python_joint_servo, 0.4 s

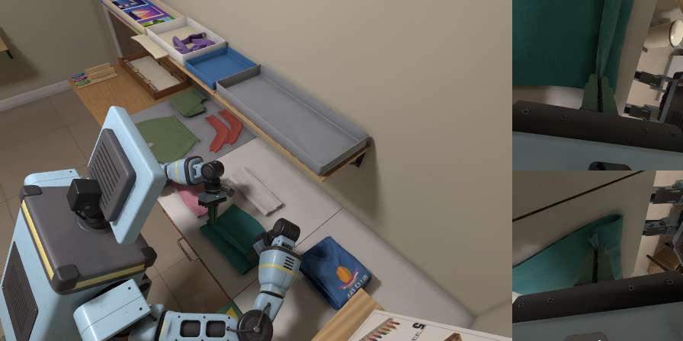R joints 112 45 -71 82 111 -107 -47, 515 -251 799, -44 31 -84, -89 -6 45, 4. L joints 100 11 -56 82 93 -99 -13, 494 -31 798, -38 -43 -82, -89 -6 44, 4. Torso joints 258. Base. Camera 195 -604 1831, 44 49 -75, 76 -64 3
right.servo_j([1.952, 0.786, -1.241, 1.438, 1.935, -1.860, -0.824])
right.gripper.move(0.004)
left.servo_j([1.754, 0.190, -0.977, 1.439, 1.620, -1.728, -0.234])
left.gripper.move(0.004)
torso.move(0.258)
base.move(0.000, 0.000, 0.000)

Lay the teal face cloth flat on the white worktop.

right.servo_j([1.945, 0.774, -1.236, 1.417, 1.932, -1.871, -0.830])
right.gripper.move(0.001)
left.servo_j([1.751, 0.185, -0.976, 1.417, 1.626, -1.728, -0.249])
left.gripper.move(0.000)
